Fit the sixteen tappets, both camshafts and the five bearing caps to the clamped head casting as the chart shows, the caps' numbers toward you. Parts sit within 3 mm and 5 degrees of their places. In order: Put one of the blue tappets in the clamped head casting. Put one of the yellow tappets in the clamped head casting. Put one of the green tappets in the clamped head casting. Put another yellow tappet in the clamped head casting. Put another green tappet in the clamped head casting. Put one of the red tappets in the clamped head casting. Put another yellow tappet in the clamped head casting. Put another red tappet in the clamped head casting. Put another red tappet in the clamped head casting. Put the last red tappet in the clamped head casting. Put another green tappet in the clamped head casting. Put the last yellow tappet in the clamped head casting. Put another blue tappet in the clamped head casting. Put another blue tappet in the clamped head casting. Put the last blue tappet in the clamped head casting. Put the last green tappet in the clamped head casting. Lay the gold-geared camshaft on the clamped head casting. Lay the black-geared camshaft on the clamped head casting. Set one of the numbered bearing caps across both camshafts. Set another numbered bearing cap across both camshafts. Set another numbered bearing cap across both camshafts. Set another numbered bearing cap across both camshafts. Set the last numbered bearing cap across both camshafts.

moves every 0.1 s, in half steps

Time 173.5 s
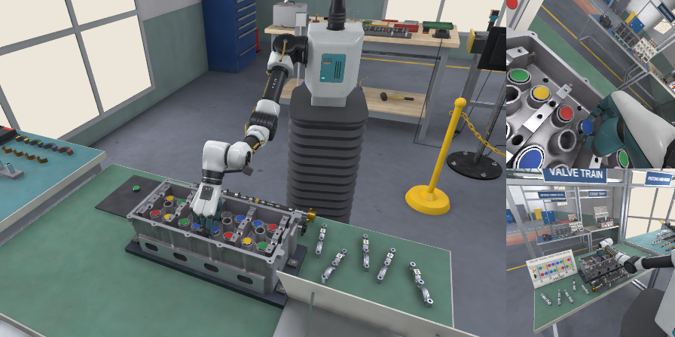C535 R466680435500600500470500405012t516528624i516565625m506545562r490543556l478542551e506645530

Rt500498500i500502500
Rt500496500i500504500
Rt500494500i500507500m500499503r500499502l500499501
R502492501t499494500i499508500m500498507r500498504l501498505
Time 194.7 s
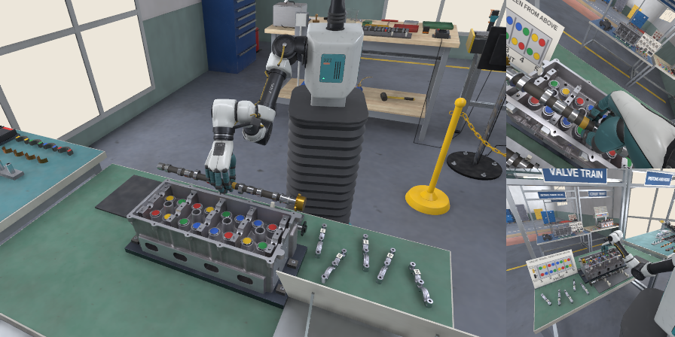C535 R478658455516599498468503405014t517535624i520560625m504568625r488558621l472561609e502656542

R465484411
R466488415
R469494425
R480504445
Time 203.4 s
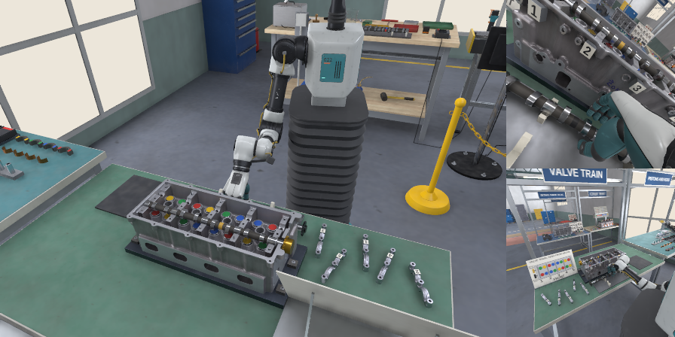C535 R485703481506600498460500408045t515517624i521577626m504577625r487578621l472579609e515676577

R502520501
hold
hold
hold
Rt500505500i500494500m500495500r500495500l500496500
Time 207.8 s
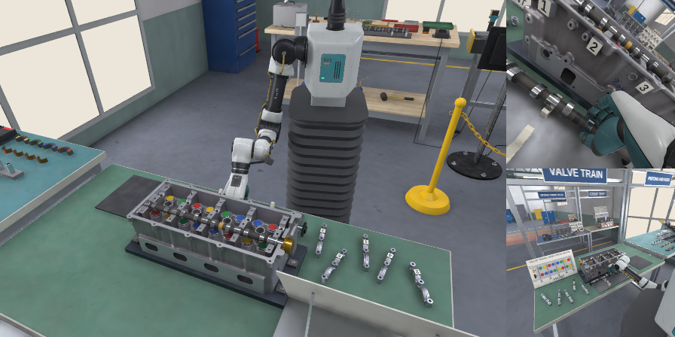C535 R485704481507600500468502405016t518530624i522564626m504558625r488561621l473557609e513676578

R502446501500490500500t501533485r500498499
R504422501t499533486i499480493
R501402502t498533485
R501392502
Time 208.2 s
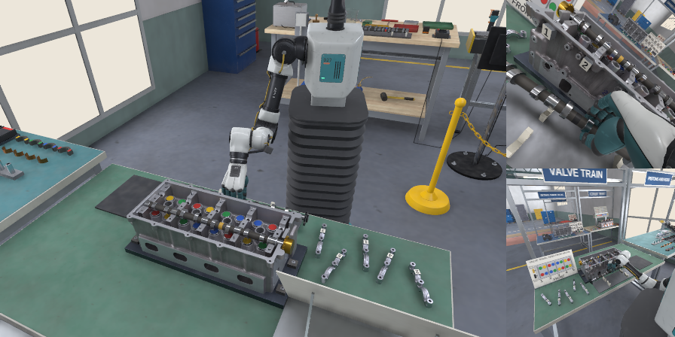C535 R485691481507600500472502404016t517530624i523564626m504558625r488561621l472558609e509674575

R503388503t498534485i498485496
R503386503
R502384499
R498388491
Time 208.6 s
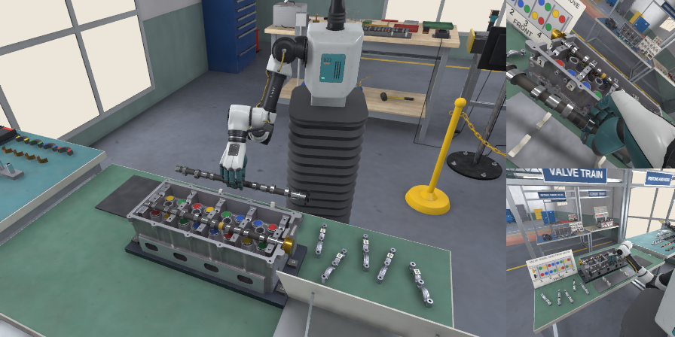C535 R485671481507600500472502404016t515531624i522565627m503559626r488562621l472558609e504670566

R487402465
R476422439
R469454418
R465474411
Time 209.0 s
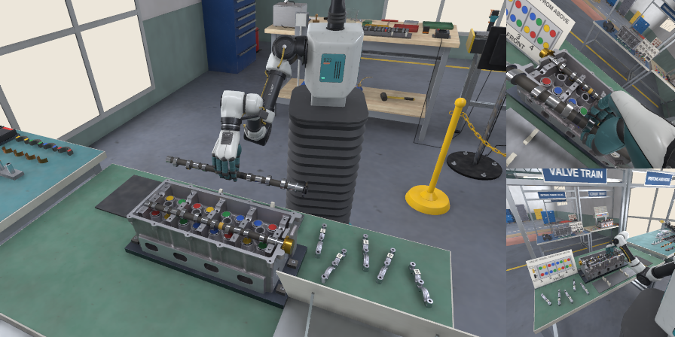C535 R480657470507600500472502404016t515531624i522565627m503559626r488562621l472558609e501661549

R466490414
R470496423
R479506444
R487510465
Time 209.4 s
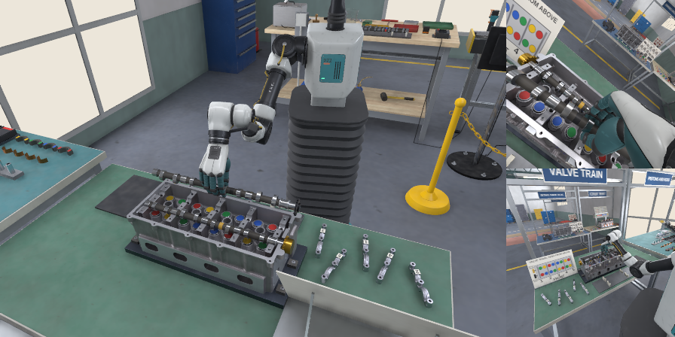C535 R473660453508600501472503404016t515531624i522565627m503559626r488562621l472558609e501653539

R496504486
hold
hold
hold
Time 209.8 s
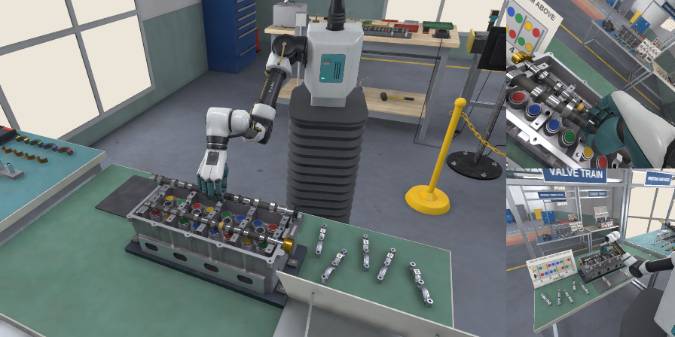C535 R472662452507600500472502404016t515531624i522565627m503559626r488562621l472558609e502653538

hold
hold
hold
R503488503
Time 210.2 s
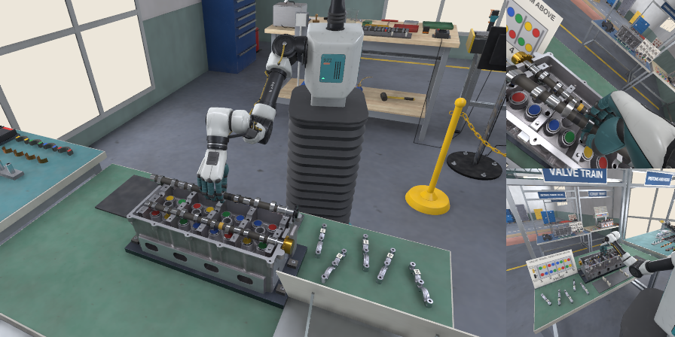C535 R472662451507600500472502404016t515531624i522565627m503559626r488562621l472558609e502653538

hold
hold
hold
R503494503
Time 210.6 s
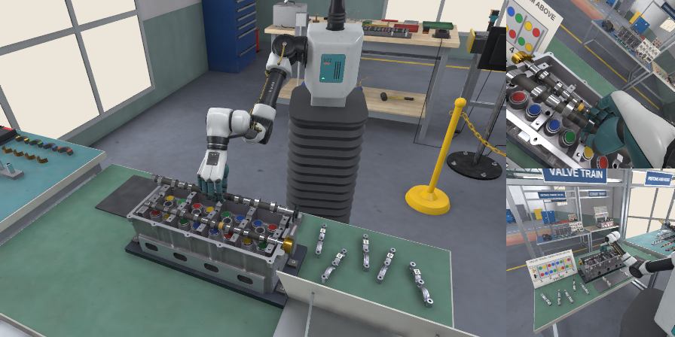C535 R473662451507600500472502404016t515531624i522565627m503559626r488562621l472558609e502653539

R503502505500502500500
R503508505500504500500
R503504505
R503502505499504502500
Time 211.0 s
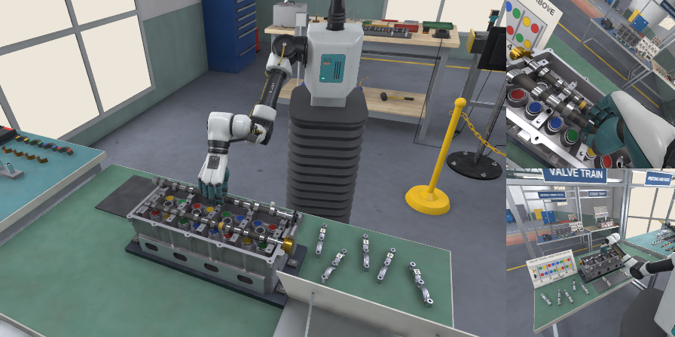C535 R473666452507600500470502405016t515531624i522565627m503559626r488562621l472558609e503654540

R503502503499506502500
R503500503
R503498503498504499500
R503494503
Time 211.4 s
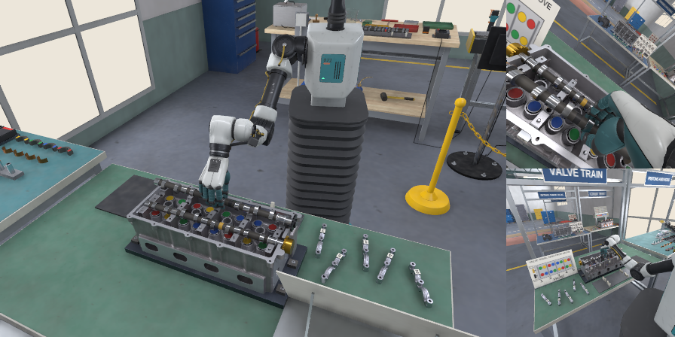C535 R473669452507600499467502406016t515531624i522565627m503559626r488562621l472558609e504656541

R503492503500502500500
R503490503
hold
hold
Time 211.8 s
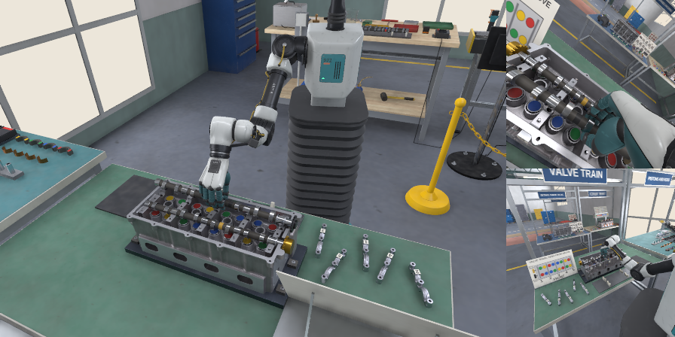C535 R473670452507600500467502406016t515531624i522565627m503559626r488562621l472558609e504656542

hold
R501492502
R501498502
R501502502
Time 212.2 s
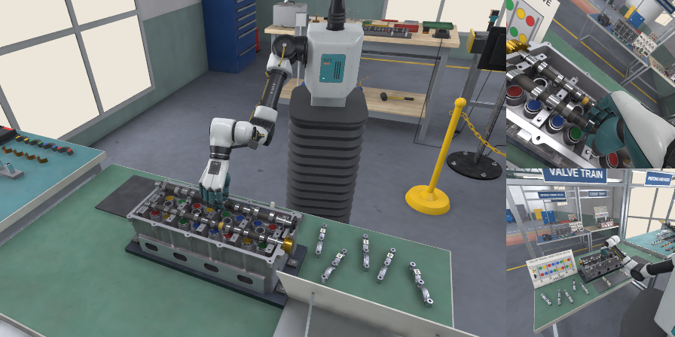C535 R473671452507600500467502406016t515531624i522565627m503559626r488562621l472558609e504657542

R504498501
R504494501
R504494501499500502500
R504494501505500512500
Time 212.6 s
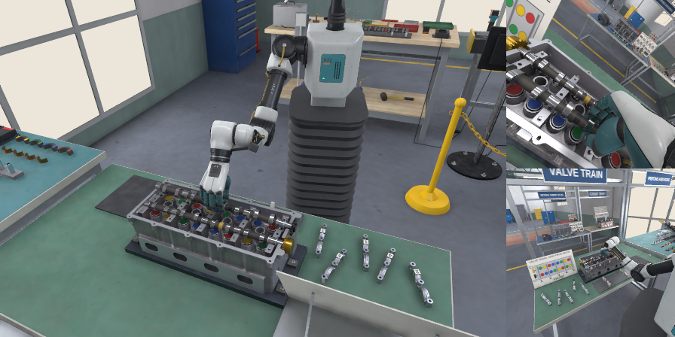C535 R473673452506600500467502406016t515531624i522565627m503559626r488562621l472558609e505657542

R506496500513500520500
R507496498518500526500
R506498500519500528500
R506498500517500528500t504532486
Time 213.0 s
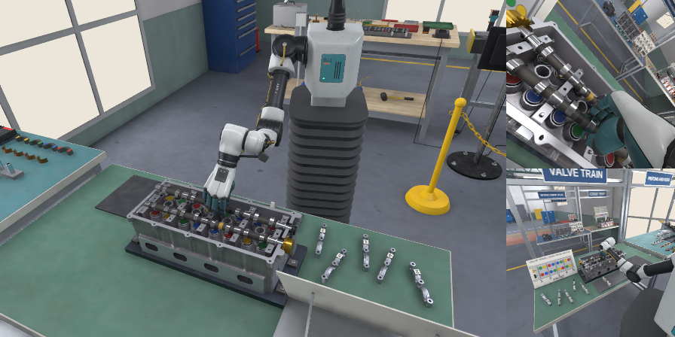C535 R473675452488599512466508406015t515532624i522564627m503560626r487564622l472557608e512656538

R506498502517500528500t505531486r501494498
R506502502517500528500m501488494
R506500500518500526500i499486496m501489495
R504498501512500518500
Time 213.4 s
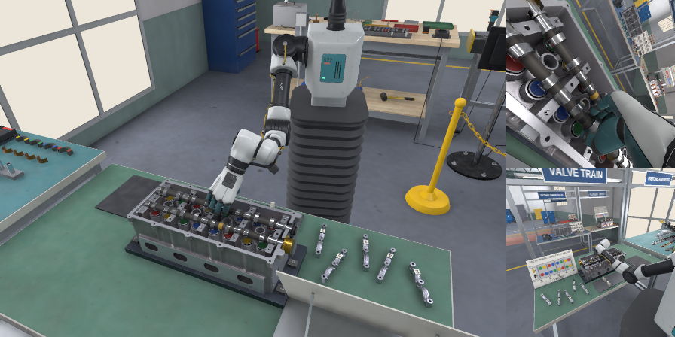C535 R473677452471593524465513407014t517532624i522562626m504560626r488563621l473556608e519654534

Rt502531486i499488496
hold
hold
R501502504t502516495i499494499m500494498r500497499
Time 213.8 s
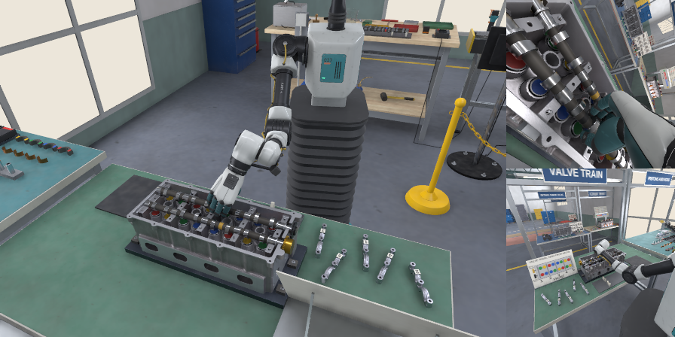C535 R473677452469592524465513407014t517532624i522562626m505560626r488563621l473556608e520654533

Rt501500500i500500501m500499500r500500501
R501500504t500498500i500502500m500502500r500503500l500502500
Rt499497499i500503499m500504499r500505501l500505500
Rt498492499i500512499m500509499r500512500l499513501
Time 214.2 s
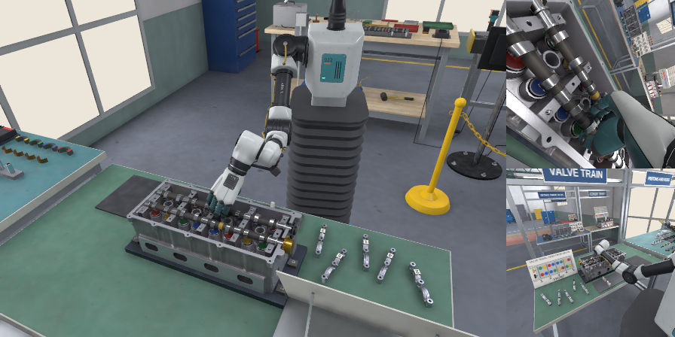C535 R473677452469592524464512407026t517526624i522568627m505565626r488568621l472563609e520654533

R501500504501502498500t497485500i499516498m499516499r500520500l499518501
Rt498489500i499515497m498517498r500515500l500514501
Rt499496500i499510497m498514498r500504500l501510500
Rm498509499r500496500
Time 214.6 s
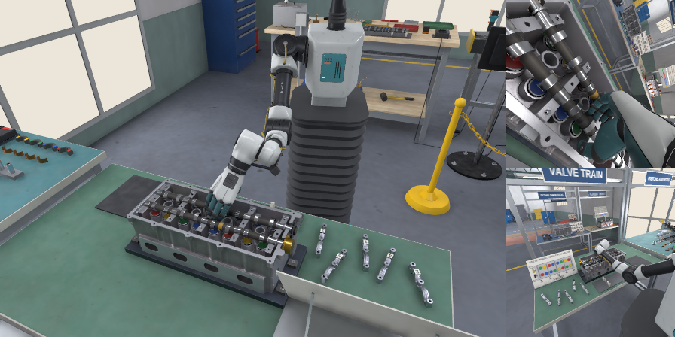C535 R473677452469592524464512407049t516516624i521582623m505578623r488580621l473578610e520654533

R501500502i500500501m498507500
R504476501t499501501i500495502m498506501
R504448501m498505502
R504432501i500496501m499501502
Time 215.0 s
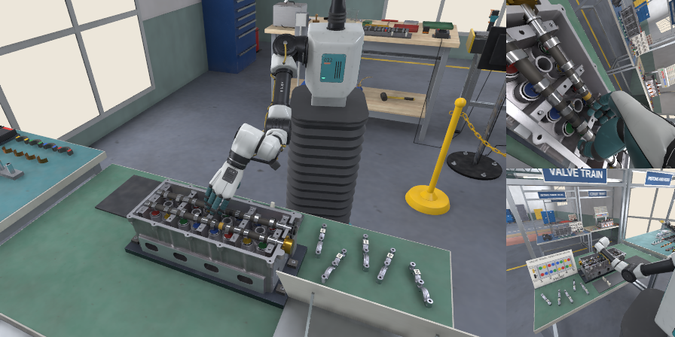C535 R473670452470592524464512408049t515517625i520578625m502583625r488577621l473579609e520652532

R505434504m501495501
R505454504m501494500
Rm501495500
hold
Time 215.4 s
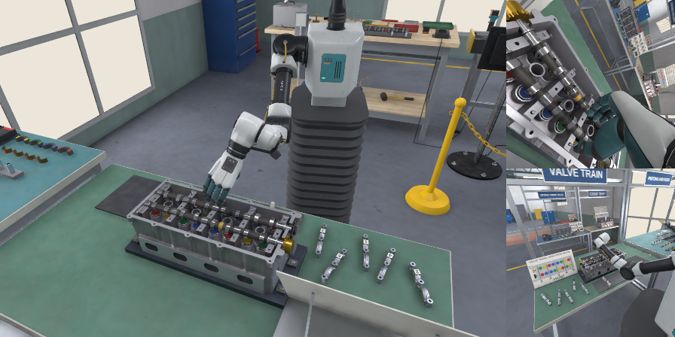C535 R473663452470592524464512408045t515517625i520577626m504577625r488577621l473579609e519649529

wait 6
Rt500499500i501501500
Rt500493501i501508502m500505501r500494498l500498500
Rt500483501i502515502m501514502r501478488l502484497
Rt500476499i502523499m502523501r502464464l506465482
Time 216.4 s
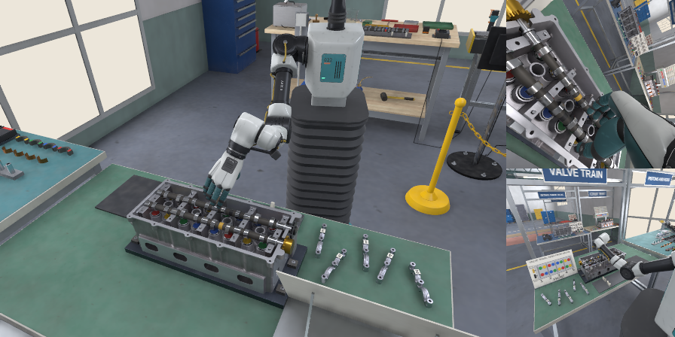C535 R473663452470592524464513408060t515509626i522587628m504583627r488568617l473574609e519649529

Rt500479497i502519497m502523499r502471456l506463460
Rr501489462l502479459
Rr501499480
Rl501501489
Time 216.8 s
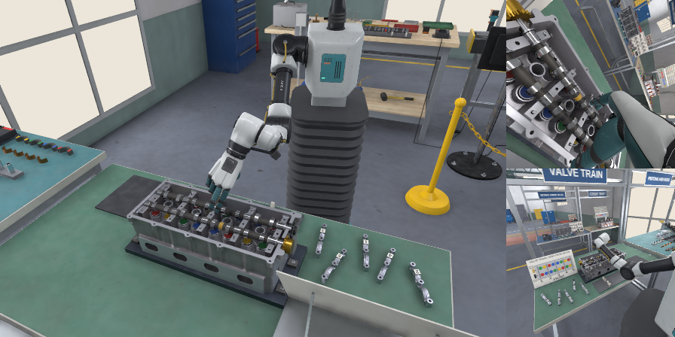C535 R473663452470592524464513408096t515489623i524605625m506605626r490540568l478538565e519649529

hold
Rl500501497
Rl500500499
Rl500500499 B502501505
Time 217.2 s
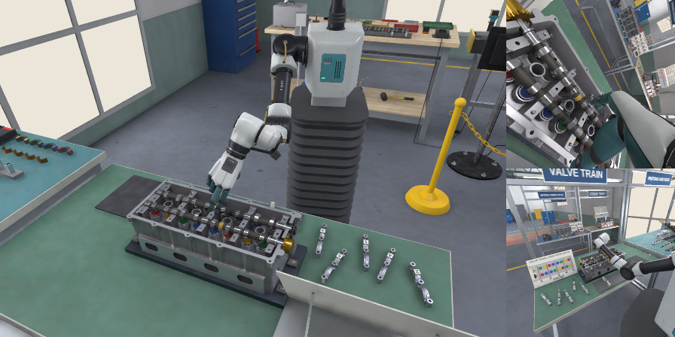C535 R473663452470592524464513408096t515488623i524605624m506606626r490540566l479539560e519649529

B505502516
R504498499 B508503528
B512504541
B516506552
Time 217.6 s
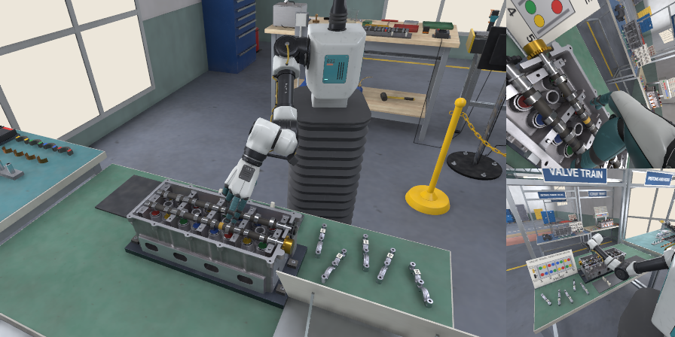C535 R488663438468592521473513404096t515488623i524605624m506606626r490540566l479539560e525649521

B519507561
B520508568
B522509573
B523510576
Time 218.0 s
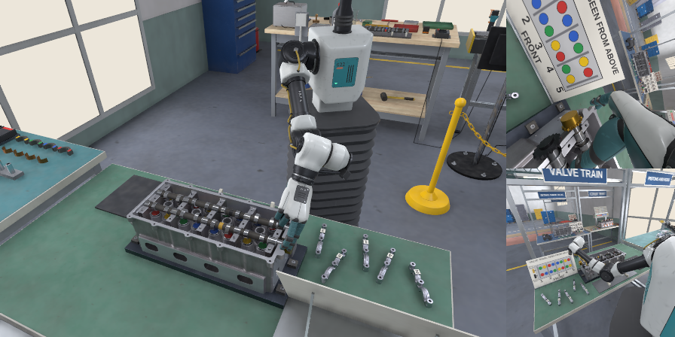C535 R524663414464592514494513401096t515488623i524605624m506606626r490540566l479539560e542649503

B523510576
B522509574
B520508569
B518507562
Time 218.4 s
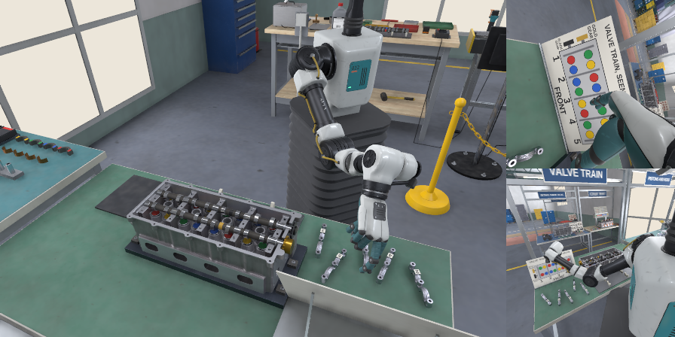C535 R566663397462592506515513402096t515488623i524605624m506606626r490540566l479539560e564649488

B516506554
B513505544
B510504533
B506502519
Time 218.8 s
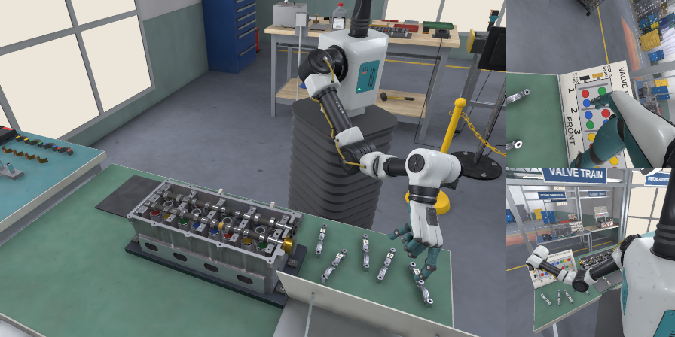C535 R590663392461592501527513405096t515488623i524605624m506606626r490540566l479539560e580649482

hold
hold
B500500500
hold
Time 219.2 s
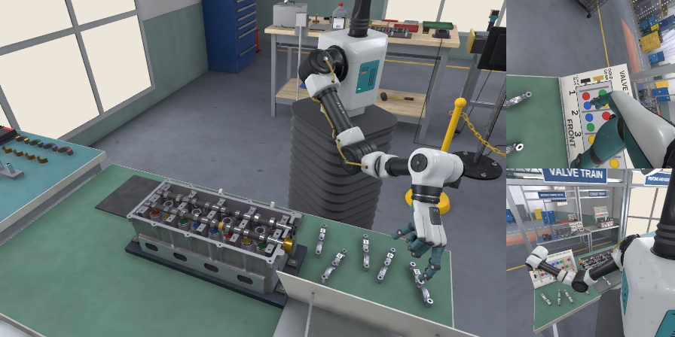C535 R591663392461592501528513405096t515488623i524605624m506606626r490540566l479539560e581649481

Rt500501501i500499501m500499500
R518496511501494498500t500517502i500488501m500489500
R534494526499486496500i500487501
R543494537498476493500i500488500m500489499
